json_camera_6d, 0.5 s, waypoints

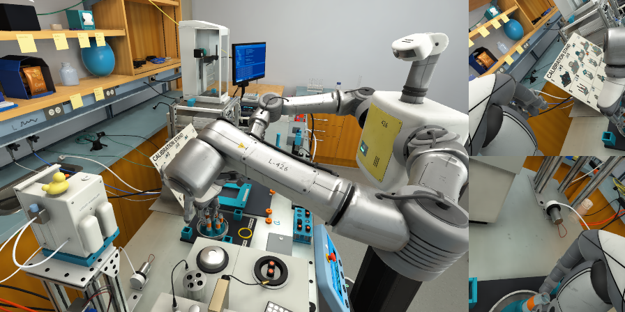R -98 240 935, 3 88 47, -80 30 -51, 5, tips 16 34 134, 17 63 135, 7 48 70, -11 45 62. L -128 103 620, -14 74 65, 43 64 -63, 104, tips 9 10 133, 25 -112 135, 6 -113 135, -11 -113 131. Base. Camera 731, 3 -89 -46
{"right": {"position": [-0.098, 0.240, 0.935], "rotation": [0.593, 0.367, -0.717, -0.805, 0.300, -0.512], "gripper": 0.005, "thumb": [0.016, 0.034, 0.134], "index": [0.017, 0.063, 0.135], "middle": [0.007, 0.048, 0.070], "ring": [-0.011, 0.045, 0.062]}, "left": {"position": [-0.128, 0.103, 0.620], "rotation": [0.889, -0.192, 0.416, 0.434, 0.640, -0.634], "gripper": 0.104, "thumb": [0.009, 0.010, 0.133], "index": [0.025, -0.112, 0.135], "middle": [0.006, -0.113, 0.135], "ring": [-0.011, -0.113, 0.131]}, "base": [0.000, 0.000, 0.000]}

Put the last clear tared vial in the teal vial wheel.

{"right": {"position": [-0.099, 0.249, 0.940], "rotation": [0.593, 0.367, -0.717, -0.805, 0.299, -0.512], "gripper": 0.000, "thumb": [0.016, 0.038, 0.133], "index": [0.018, 0.058, 0.134], "middle": [0.007, 0.048, 0.071], "ring": [-0.011, 0.045, 0.063]}, "left": {"position": [-0.128, 0.103, 0.620], "rotation": [0.889, -0.192, 0.416, 0.434, 0.640, -0.634], "gripper": 0.104, "thumb": [0.009, 0.010, 0.133], "index": [0.025, -0.112, 0.135], "middle": [0.006, -0.113, 0.135], "ring": [-0.011, -0.113, 0.131]}, "base": [0.000, 0.000, 0.000]}
